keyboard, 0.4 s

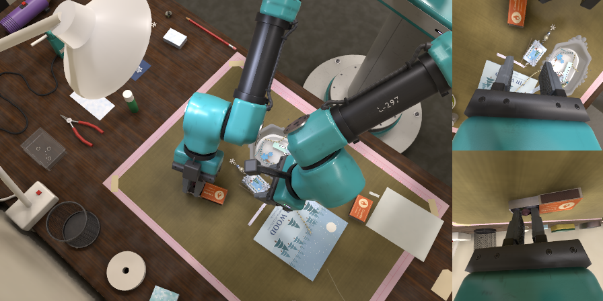R -75 867 253, -18 85 -50, 94 0 -35, 16. L 86 798 233, -47 87 17, 35 0 94, 47. Camera 899, 0 93 36, 100 0 0

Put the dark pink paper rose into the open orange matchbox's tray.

R> f8 x1
